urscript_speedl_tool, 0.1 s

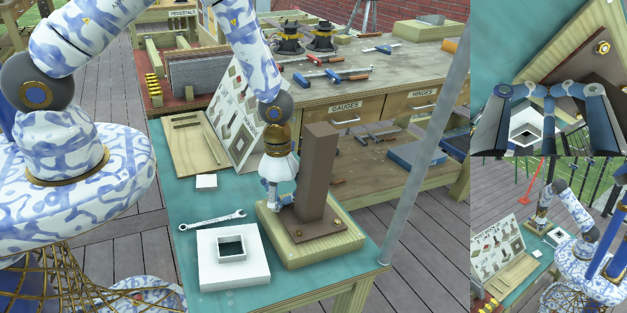R 100 535 562, 9 99 -8, 57 -12 -81, 8, tips 0 -11 133, 11 5 132, -10 7 132. Base. Camera 1349, -1 57 82, 100 2 0

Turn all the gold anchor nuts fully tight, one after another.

speedl(in_tool([0.000, 0.000, 0.000, 0.00, 0.00, 0.00]), a=5)
rq_move(238)
set_thumb([0.000, 0.000, 0.000])
set_index([0.015, 0.004, 0.001])
set_middle([-0.015, 0.005, 0.001])
set_base([0.000, 0.000, 0.00])
